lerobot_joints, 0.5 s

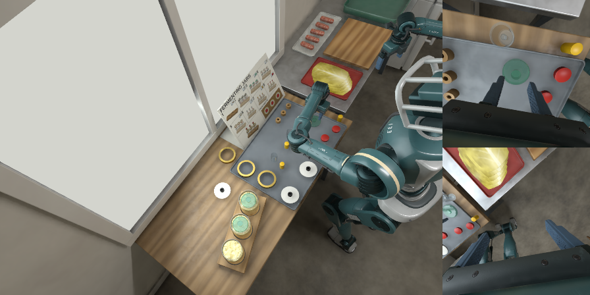R joints 100 73 -81 115 -79 105 -127, 379 -335 285, 0 0 -100, -17 -99 0, 110. L joints 73 10 -86 76 -106 88 -11, 482 -6 74, -1 0 -100, -98 -21 1, 46. Torso joints 394. Base. Camera -50 750 1400, 47 -18 -87, -60 -78 -16
{"right_j1.pos": 99.9, "right_j2.pos": 73.2, "right_j3.pos": -81.0, "right_j4.pos": 115.2, "right_j5.pos": -79.3, "right_j6.pos": 105.2, "right_j7.pos": -126.5, "right_grip.pos": 100, "left_j1.pos": 73.4, "left_j2.pos": 9.5, "left_j3.pos": -85.9, "left_j4.pos": 76.3, "left_j5.pos": -105.8, "left_j6.pos": 87.6, "left_j7.pos": -11.4, "left_grip.pos": 42, "t1.pos": 393.6, "forward.pos": 0.0, "left.pos": 0.0, "turn_left.pos": 0.0}

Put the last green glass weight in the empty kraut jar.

{"right_j1.pos": 99.9, "right_j2.pos": 73.2, "right_j3.pos": -81.0, "right_j4.pos": 115.2, "right_j5.pos": -79.3, "right_j6.pos": 105.2, "right_j7.pos": -126.5, "right_grip.pos": 100, "left_j1.pos": 72.9, "left_j2.pos": 9.1, "left_j3.pos": -86.3, "left_j4.pos": 75.6, "left_j5.pos": -106.4, "left_j6.pos": 86.7, "left_j7.pos": -11.6, "left_grip.pos": 42, "t1.pos": 393.6, "forward.pos": -0.1, "left.pos": 0.1, "turn_left.pos": 0.0}
